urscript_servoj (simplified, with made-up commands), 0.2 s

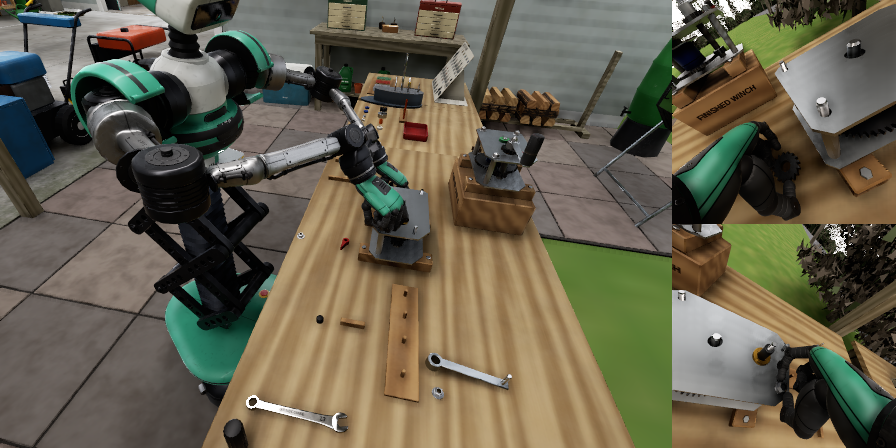R joints 96 35 -92 99 -127 77 -104, 575 -81 964, 0 0 -100, 99 -13 0, 1, tips 9 36 107, 28 59 110, 6 44 70, -10 42 63, -22 40 57. L joints 72 54 -82 107 40 -59 77, 552 167 859, 3 -20 -98, -99 -17 0, 30, tips 16 -15 108, 16 -79 108, 6 -43 75, -10 -40 66, -21 -39 60. Torso joints 256. Base. Camera 662 -687 1447, -24 74 -62, 93 35 5
right: servoj([1.6687, 0.6071, -1.5995, 1.7234, -2.2157, 1.3513, -1.8090])
right: rq_move(251)
right: set_thumb([0.009, 0.036, 0.107])
right: set_index([0.028, 0.059, 0.110])
right: set_middle([0.006, 0.044, 0.070])
right: set_ring([-0.010, 0.042, 0.063])
right: set_little([-0.022, 0.040, 0.057])
left: servoj([1.2503, 0.9510, -1.4275, 1.8638, 0.7060, -1.0222, 1.3515])
left: rq_move(174)
left: set_thumb([0.016, -0.015, 0.108])
left: set_index([0.016, -0.079, 0.108])
left: set_middle([0.006, -0.043, 0.075])
left: set_ring([-0.010, -0.040, 0.066])
left: set_little([-0.021, -0.039, 0.060])
set_torso([0.256])
set_base([0.000, 0.000, 0.0000])

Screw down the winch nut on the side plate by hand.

right: servoj([1.6674, 0.6077, -1.6008, 1.7250, -2.2167, 1.3513, -1.8075])
right: rq_move(255)
right: set_thumb([0.015, 0.038, 0.104])
right: set_index([0.022, 0.055, 0.106])
right: set_little([-0.022, 0.040, 0.056])
